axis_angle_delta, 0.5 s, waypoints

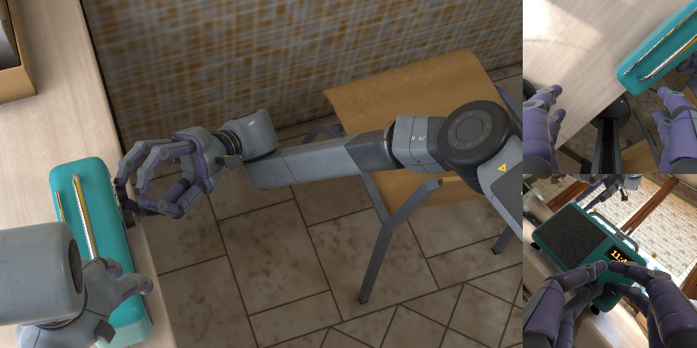R 727 -246 968, 34 86 38, 51 -51 69, 1, tips 22 -13 172, 22 7 171, -22 20 175, -22 -21 175. L 620 -3 1126, 0 0 -100, 0 -100 0, 151, tips 22 88 176, 22 -88 176, -22 -88 176, -22 88 176. Camera 388 82 1961, 16 -40 -90, -89 -44 4

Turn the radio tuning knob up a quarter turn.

right position: 0.0 0.0 -0.1; rotation: -0.88 -0.36 -0.31 0.1; gripper: 3.7; thumb: 0.0 -1.5 0.4; index: 0.0 2.1 0.5; middle: 0.0 1.0 0.1; ring: 0.0 -0.7 0.1
left position: 0.0 0.0 0.0
